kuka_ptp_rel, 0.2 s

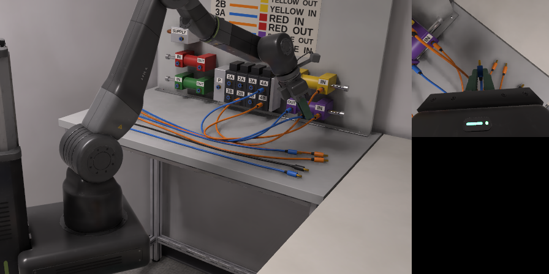R joints -13 35 77 -18 41 35, 700 37 118, 49 -9 -87, -19 -98 0, 12. Torso joints 366. Base. Camera -150 -1106 565, 39 85 -36, 91 -41 4

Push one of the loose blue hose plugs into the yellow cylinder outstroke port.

PTP_REL {A1 -1.44, A2 -2.19, A3 -1.31, A4 5.32, A5 1.72, A6 -10.39}
GRIP(0.2)
